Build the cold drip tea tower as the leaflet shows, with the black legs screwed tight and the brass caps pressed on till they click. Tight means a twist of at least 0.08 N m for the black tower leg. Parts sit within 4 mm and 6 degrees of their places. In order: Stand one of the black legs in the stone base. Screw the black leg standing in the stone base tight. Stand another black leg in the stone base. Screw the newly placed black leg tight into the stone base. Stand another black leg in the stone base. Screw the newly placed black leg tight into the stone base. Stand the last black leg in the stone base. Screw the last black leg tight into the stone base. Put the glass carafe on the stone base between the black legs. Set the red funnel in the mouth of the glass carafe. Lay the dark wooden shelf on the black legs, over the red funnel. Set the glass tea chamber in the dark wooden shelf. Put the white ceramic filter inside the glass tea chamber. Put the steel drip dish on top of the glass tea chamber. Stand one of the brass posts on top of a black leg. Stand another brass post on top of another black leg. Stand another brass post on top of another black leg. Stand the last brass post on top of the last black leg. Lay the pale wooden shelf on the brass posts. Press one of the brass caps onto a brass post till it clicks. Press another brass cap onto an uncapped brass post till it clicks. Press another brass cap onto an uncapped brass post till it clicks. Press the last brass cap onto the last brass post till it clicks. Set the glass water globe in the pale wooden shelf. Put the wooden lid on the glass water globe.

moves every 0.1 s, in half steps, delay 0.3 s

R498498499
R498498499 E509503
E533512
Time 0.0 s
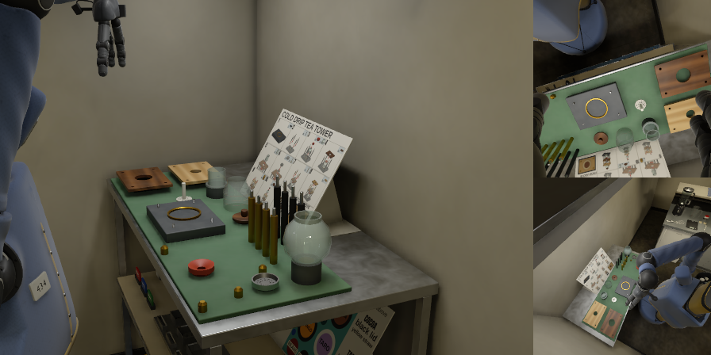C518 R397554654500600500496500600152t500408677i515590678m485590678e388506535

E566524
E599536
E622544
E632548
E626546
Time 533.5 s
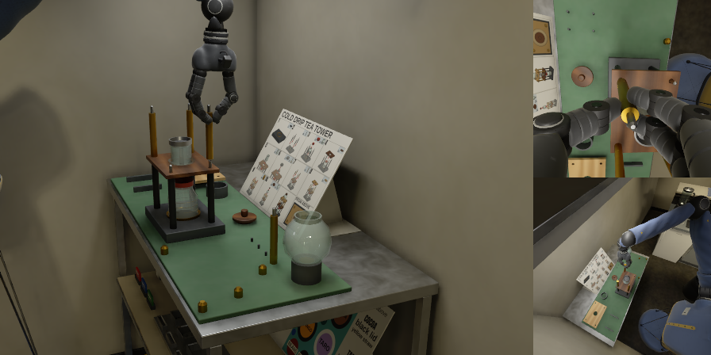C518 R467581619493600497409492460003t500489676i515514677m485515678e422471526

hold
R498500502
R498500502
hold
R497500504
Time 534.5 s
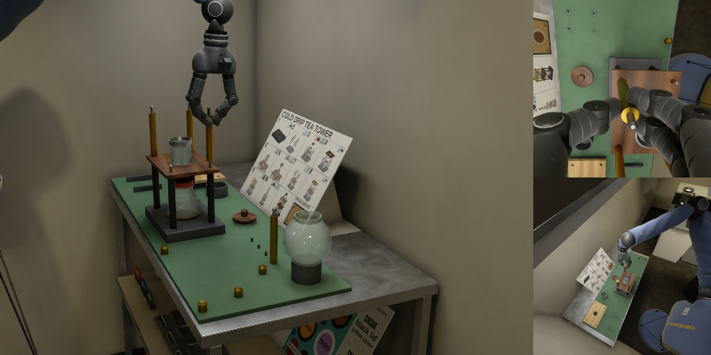C518 R468582620493600497409492460003t500489676i515514677m485515678e422471526

R498500502
hold
R498500502
hold
R496500501
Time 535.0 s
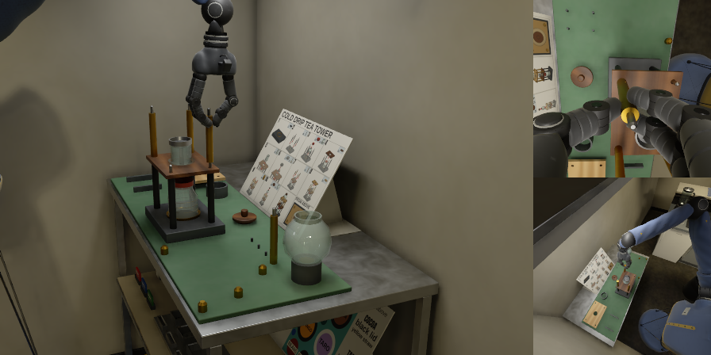C518 R468583620493600497409492460003t500489676i515514677m485515678e423472526

R496500501
R498502502
R498502502
R498502502
R496502501
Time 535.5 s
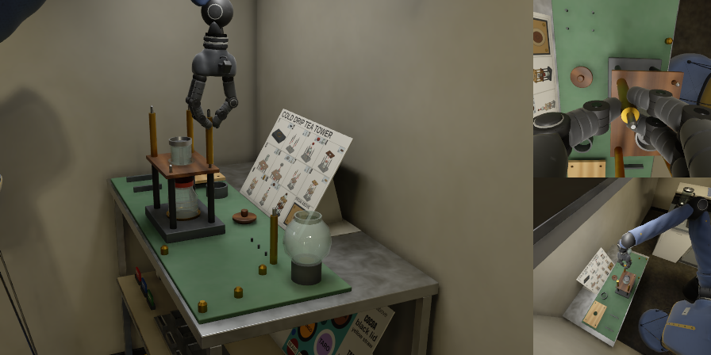C518 R467584619493600497409492460003t500489676i515514677m485515678e423472526

R496502501
R498502502
R498502502
hold
R497500504
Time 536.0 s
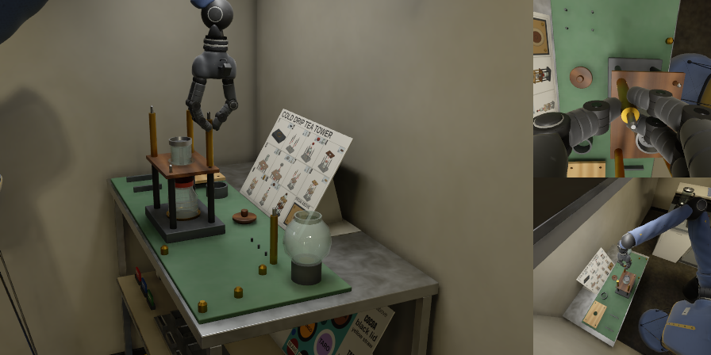C518 R467585619493600497409492460003t500489676i515514677m485515678e424473526

R497500504
R496500501
R496500501
R498500502
R498500502
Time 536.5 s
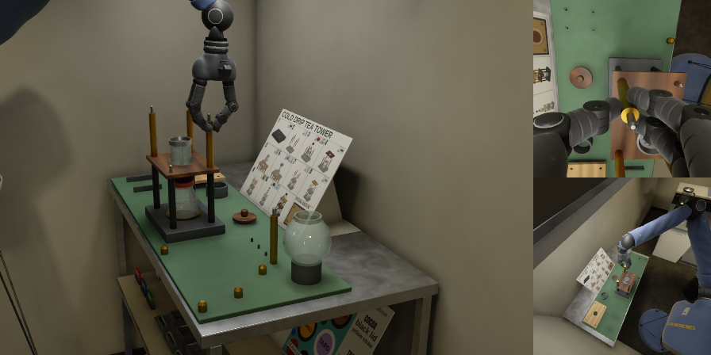C518 R467586620493600497409492460003t500489676i515514677m485515678e424474526

R498502502
hold
R498496502
hold
hold
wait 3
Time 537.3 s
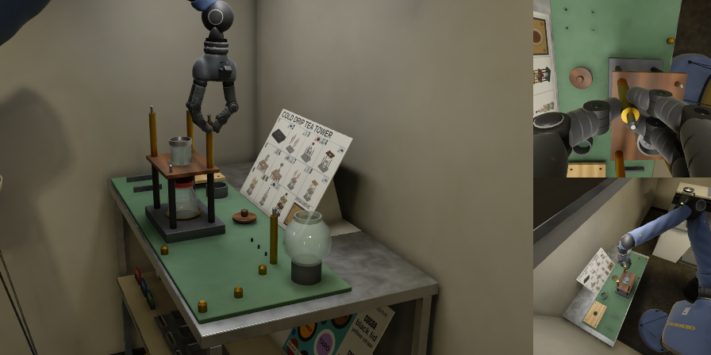C518 R467587620493600497409492460003t500489676i515514677m485515678e424474526

hold
R496500501
R496502501
R498504502
R498504502
hold
hold
hold
R498498502
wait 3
R498496502
hold
hold
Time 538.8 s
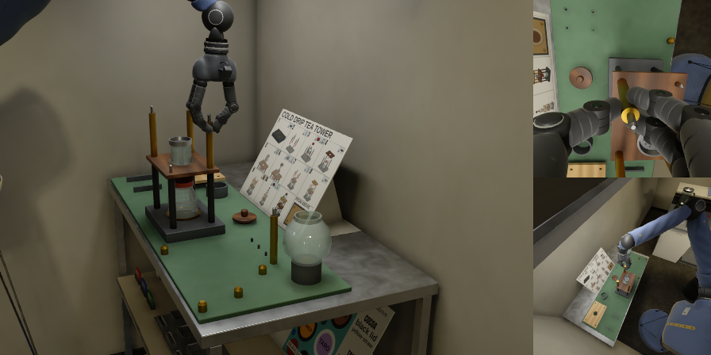C518 R468587620493600497409492460003t500489676i515514677m485515678e425474526

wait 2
R496498501t500509495i500493497m500492497
Rt500499498i500501499m500500499
Rt500487500i500509500m500509500
Rt500484501i500512501m500512501
Rt500484502i500512502m500512501
Rt500492501i500506501m500506501
Rt500498500m500502500
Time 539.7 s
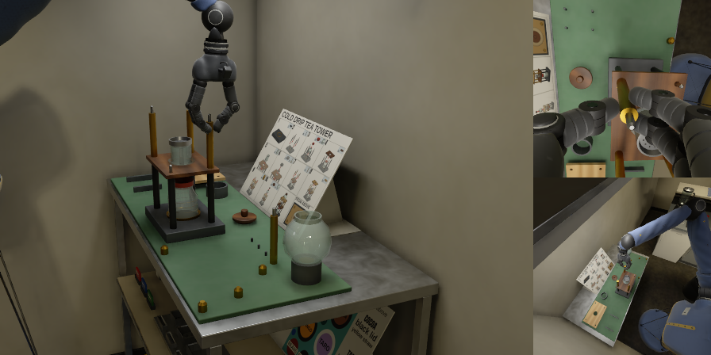C518 R467587620493600497409492460019t500479676i515521677m485521678e425474526

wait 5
R496494501
R496486501
R496474501
R497460504
R497446504
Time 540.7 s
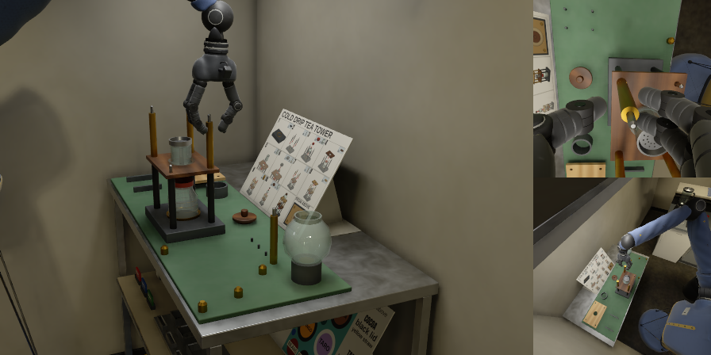C518 R467586620493600497409492460032t500472676i515527678m485527678e424474526

R500436500e474468507
R511434484e458452508
R525438466500500498500e457452502
R542460447e474476485
R555484433500500498500e492500476
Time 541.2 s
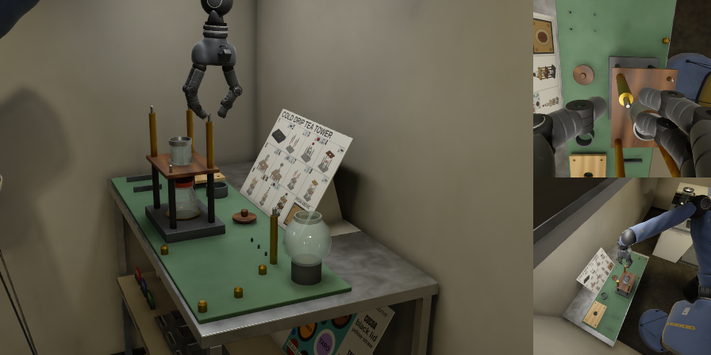C518 R468574619493600497409493460032t500472676i515527678m485527678e417465527

R560498426501500496500e499510471
R558498427
R556496429
R556496429499500496500i500499500m500499500
R556498427t500501500
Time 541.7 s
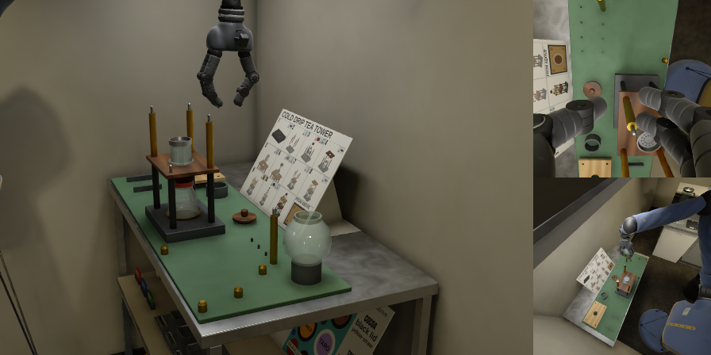C518 R482567602495600499409495460032t500472676i515527678m485527678e413463520

R558502427499502496500e505512483
R557514431501502496500e510516481
R550530436501500496500
R538556450
R527578466499500496500
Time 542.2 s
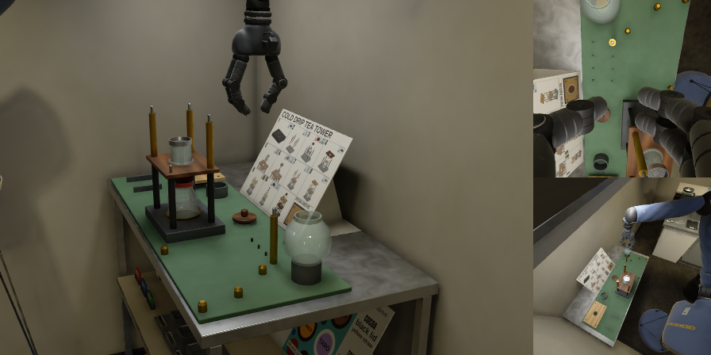C518 R498568582497600499408497460031t500473676i515526678m485526678e414466514

R513592486e542572459
R502592498501500496500e540574459
R498594500501500496500e536568468
R495592503e538578468
R497590506e538576472
